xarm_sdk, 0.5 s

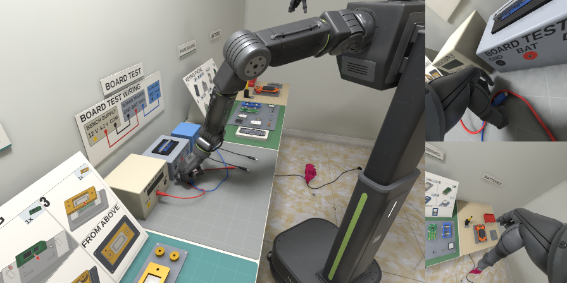R 560 -97 518, 0 0 -100, 100 0 0, 81, tips 13 -10 103, 18 89 104, 3 89 105, -11 90 102, -24 88 86. L 225 639 13, -1 -6 -100, -12 -99 6, 32, tips 13 -8 92, 12 -70 92, 5 -36 62, -9 -34 55, -18 -33 50. Base. Camera -430 884 596, 76 -39 -52, -47 -89 -1
right.set_servo_cartesian([560.2, -96.7, 518.4, -179.9, 0.1, 89.9])
right.set_gripper_position(850)
right.move_thumb(12.6, -10.3, 103.3)
right.move_index(17.7, 89.0, 104.3)
right.move_middle(3.3, 89.5, 105.3)
right.move_ring(-10.5, 89.9, 102.2)
right.move_little(-23.7, 87.8, 85.8)
left.set_servo_cartesian([224.7, 638.8, 13.1, 176.7, 0.1, -6.8])
left.set_gripper_position(341)
left.move_thumb(12.9, -8.3, 91.9)
left.move_index(12.5, -70.1, 92.4)
left.move_middle(5.4, -36.5, 62.0)
left.move_ring(-8.8, -34.1, 55.4)
left.move_little(-17.7, -33.0, 49.7)
base.move(0.0, 0.0, 0.0)

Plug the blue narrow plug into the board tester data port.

right.set_servo_cartesian([560.4, -96.5, 518.3, -179.9, 0.1, 89.9])
left.set_servo_cartesian([214.2, 635.2, 16.0, 178.1, 0.1, -6.8])
left.set_gripper_position(210)
left.move_thumb(14.0, -18.8, 90.5)
left.move_index(13.8, -59.3, 92.0)
left.move_middle(5.4, -36.5, 63.0)
left.move_ring(-7.8, -34.1, 55.4)
left.move_little(-17.7, -32.9, 50.7)
base.move(-0.1, 0.1, 0.0)
